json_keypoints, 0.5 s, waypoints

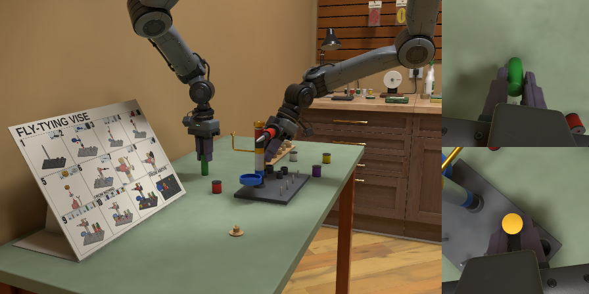R 306 62 79, -6 57 -82, 100 9 -1, 17. L 439 211 59, 0 0 -100, -86 -51 0, 21. Base. Camera -839 594 424, 92 -32 -24, -33 -94 -3
{"right": {"points": [313.4, -6.9, 177.2, 288.1, 59.9, 79.0, 324.7, 63.3, 78.8]}, "left": {"points": [439.5, 210.9, 179.4, 421.8, 200.5, 59.4, 456.8, 221.0, 59.3]}, "base": [0.0, 0.0, 0.000]}

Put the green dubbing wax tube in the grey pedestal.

{"right": {"points": [310.9, -9.9, 176.9, 288.6, 57.2, 78.8, 319.6, 60.1, 78.6]}, "left": {"points": [439.1, 210.6, 178.4, 423.1, 201.3, 58.5, 454.3, 219.6, 58.4]}}
